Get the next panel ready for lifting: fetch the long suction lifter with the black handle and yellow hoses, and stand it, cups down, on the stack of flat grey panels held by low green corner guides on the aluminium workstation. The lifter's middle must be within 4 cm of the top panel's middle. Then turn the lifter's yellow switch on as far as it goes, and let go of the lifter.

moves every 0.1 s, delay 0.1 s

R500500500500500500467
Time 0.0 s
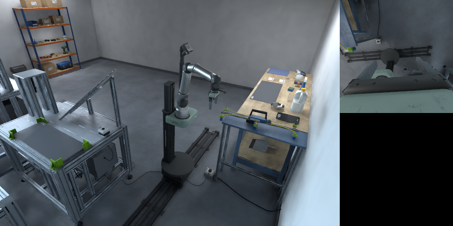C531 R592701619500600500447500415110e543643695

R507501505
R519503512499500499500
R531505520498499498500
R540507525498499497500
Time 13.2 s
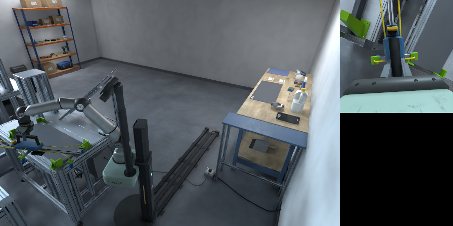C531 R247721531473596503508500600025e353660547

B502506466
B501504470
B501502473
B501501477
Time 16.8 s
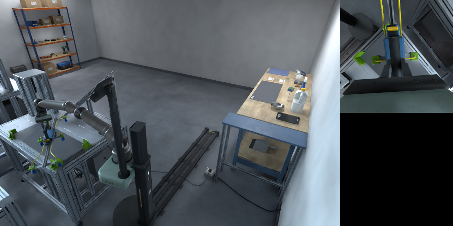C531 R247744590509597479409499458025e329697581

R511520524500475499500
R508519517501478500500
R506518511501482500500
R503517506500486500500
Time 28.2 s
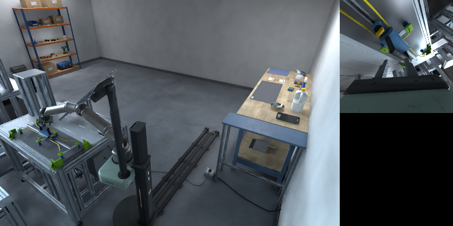C531 R223753623460583539411474463045e334690581

R521505487480529500500
R521509487479530500500
R518514490479530499500
R512519492480529499500
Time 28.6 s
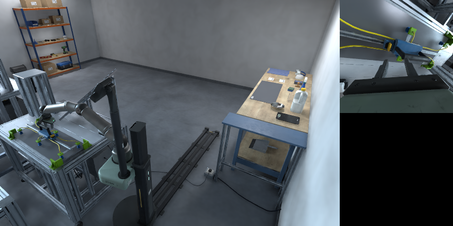C531 R232756617476593526406471516045e334689581

R507522494484524500500
R504521497489516500500
R503515499493508500500
R501506500497503500500
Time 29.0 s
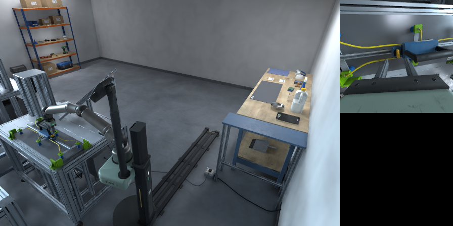C531 R235765615482598512416479550045e332694584

R500501500
hold
R500500500500500500480
R497506502
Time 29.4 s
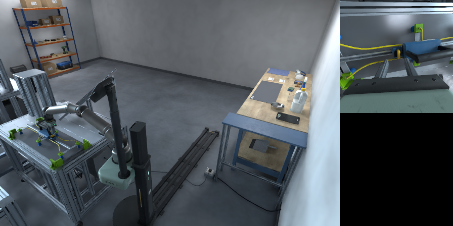C531 R235766615482598511417479551045e332695585

R492515504
R490523505501499500500
R491525505501499500500
R493523504
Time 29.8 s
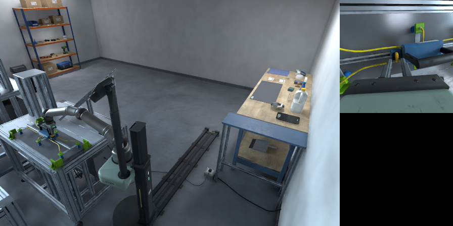C531 R232773617482598511416479551025e329701585

R495519503
R498510501
hold
R500501500
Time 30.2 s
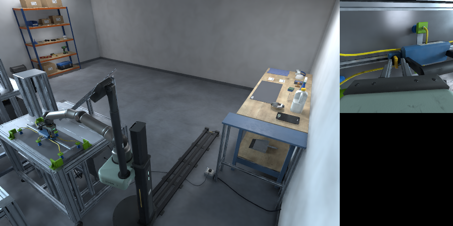C531 R230780618482598511416479550025e326708585

hold
R500500500500500500475
hold
hold
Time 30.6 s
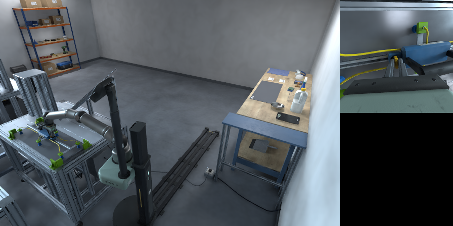C531 R231780618482598511416479550011e326708585

hold
hold
R500500501498509501500
R500500501496522503500
R500500500495532505500
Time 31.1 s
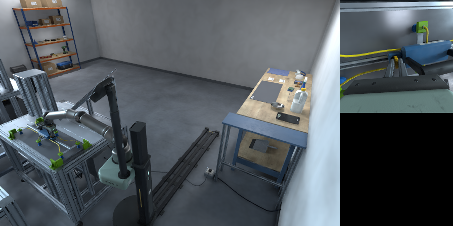C531 R231780618483598511419480555011e326709585

R500500500494537506500
R500500500493538505500
R500500500493537504500
R500501500495531504500
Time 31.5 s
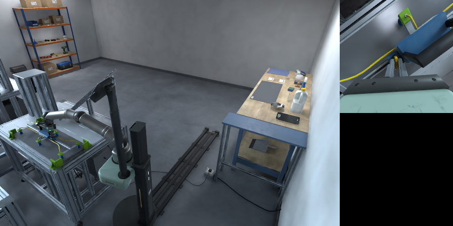C531 R230780618483598511460483590011e326708584

R500501500496524503500
R500501500497518502500
R500501500498513502500
R500501500499510502500
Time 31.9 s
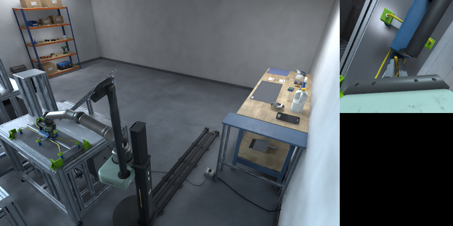C531 R230779618483598510499489599010e325708582

R500502500499509501500
hold
R500502499500504500500
hold
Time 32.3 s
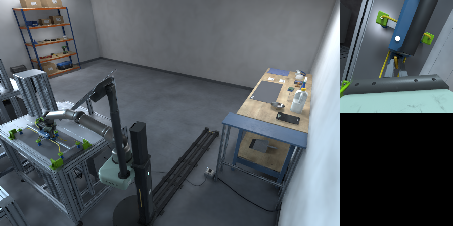C531 R230779618482598510509491599011e325708582

hold
R500500500500500500500
hold
hold
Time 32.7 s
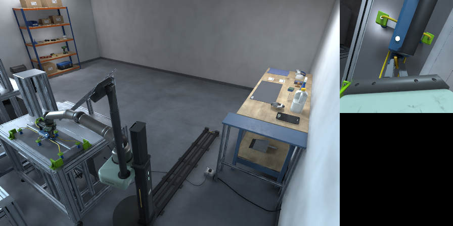C531 R230779618482598510509491599011e325708582

hold
R500500500500502500524
hold
R500500500501501500500
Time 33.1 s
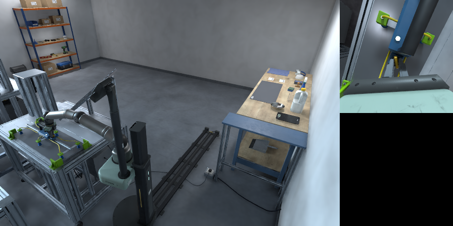C531 R230779618482598510509492599028e325708583

hold
R500498500
R502490499500502500500
R506480497
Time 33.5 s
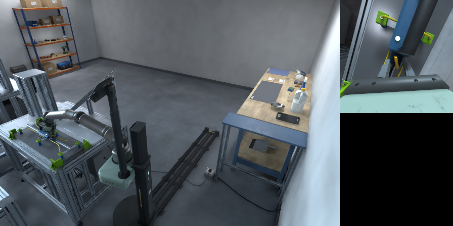C531 R230779618482598511510491599034e325708582

R513467495
R520457494
R526454492
R529457492500501500500
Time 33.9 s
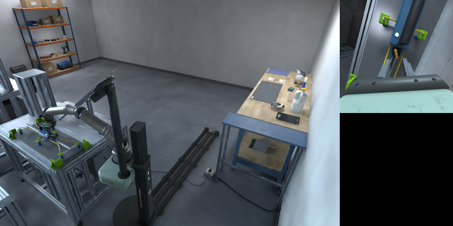C531 R236766616482598511512491599034e331694581

R528463493
R524471494
R514485497
R504495499
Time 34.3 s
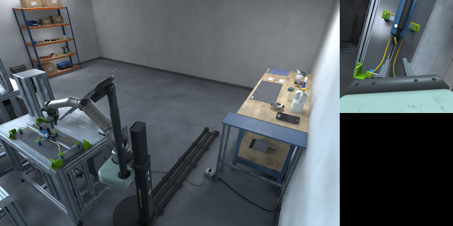C531 R248749613482598511512491599034e343676578

hold
hold
hold
hold
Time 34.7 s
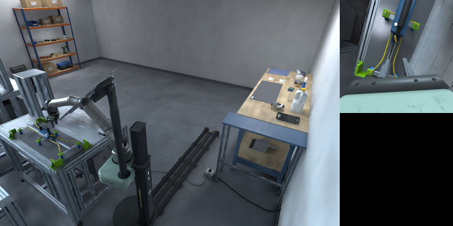C531 R249748612482598511512491599034e344674577

hold
hold
hold
hold
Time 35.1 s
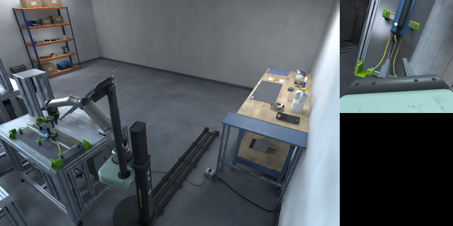C531 R249748612482598511512491599034e344675578

hold
hold
hold
hold
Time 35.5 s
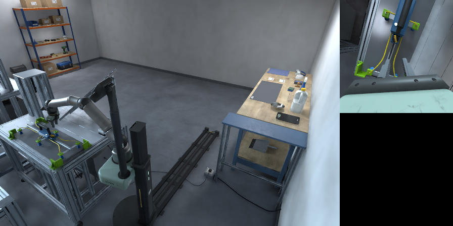C531 R249748613482598511512491599034e344675578

hold
hold
hold
hold
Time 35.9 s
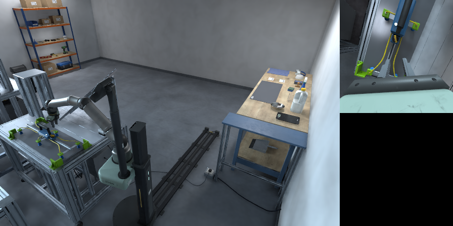C531 R249748613482598511512491599034e344675578

done
